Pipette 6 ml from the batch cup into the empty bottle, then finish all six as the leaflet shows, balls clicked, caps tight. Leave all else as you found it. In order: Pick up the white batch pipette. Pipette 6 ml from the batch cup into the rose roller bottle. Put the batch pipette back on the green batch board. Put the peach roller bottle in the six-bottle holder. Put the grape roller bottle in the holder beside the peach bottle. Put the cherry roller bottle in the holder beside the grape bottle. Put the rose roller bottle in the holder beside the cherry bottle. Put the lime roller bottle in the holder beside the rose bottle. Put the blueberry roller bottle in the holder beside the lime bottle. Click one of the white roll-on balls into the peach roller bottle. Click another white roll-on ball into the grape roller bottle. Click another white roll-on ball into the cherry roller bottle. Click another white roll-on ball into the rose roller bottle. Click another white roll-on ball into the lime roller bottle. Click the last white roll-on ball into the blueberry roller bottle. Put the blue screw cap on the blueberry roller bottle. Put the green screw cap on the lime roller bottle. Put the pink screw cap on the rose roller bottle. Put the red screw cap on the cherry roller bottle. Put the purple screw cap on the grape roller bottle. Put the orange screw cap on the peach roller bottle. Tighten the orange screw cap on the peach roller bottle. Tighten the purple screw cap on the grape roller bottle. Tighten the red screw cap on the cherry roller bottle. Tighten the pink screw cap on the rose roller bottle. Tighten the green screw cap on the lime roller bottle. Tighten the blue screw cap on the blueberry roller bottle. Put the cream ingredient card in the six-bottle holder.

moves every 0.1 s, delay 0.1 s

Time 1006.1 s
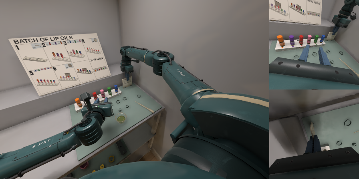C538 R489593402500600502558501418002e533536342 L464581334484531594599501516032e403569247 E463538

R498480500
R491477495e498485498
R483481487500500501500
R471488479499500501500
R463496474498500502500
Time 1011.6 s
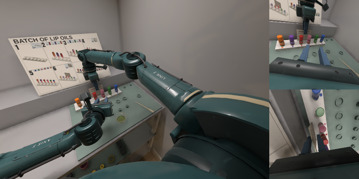C538 R439589369501600502557501418024e503532330 L464581333484531594599501516032e404568247 E463538

R516468486500500500526
R526473478
R533479472
R536481470e548481512
R533483472
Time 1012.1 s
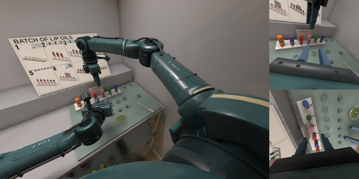C538 R449574360500600503558502418050e520522337 L464580334484531594599501516032e403568247 E463538

R526486477
R516491485
R507496493
R502499498
hold
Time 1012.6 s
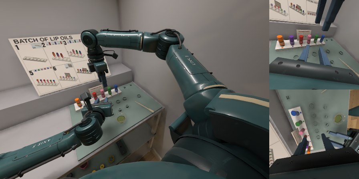C538 R460568350500600502558502418050e534517339 L464581334484531594599501516032e403568247 E463538

hold
hold
hold
hold
hold
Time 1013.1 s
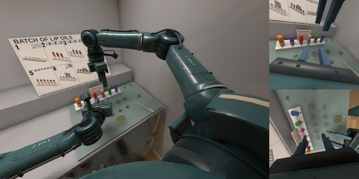C538 R461568350501600502558501418050e534517339 L464581333484531594599501516032e404569247 E463538

hold
hold
hold
hold
hold
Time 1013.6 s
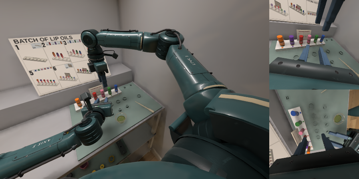C538 R461568350501600502558501418050e534517339 L464581334484531594599501516032e404568247 E463538

hold
hold
hold
hold
hold
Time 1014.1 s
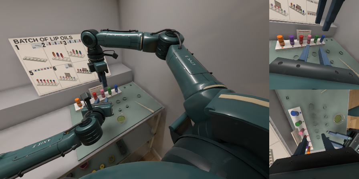C538 R461568350501600502558501418050e534517339 L464581334484531594599501516032e404568247 E463538

done
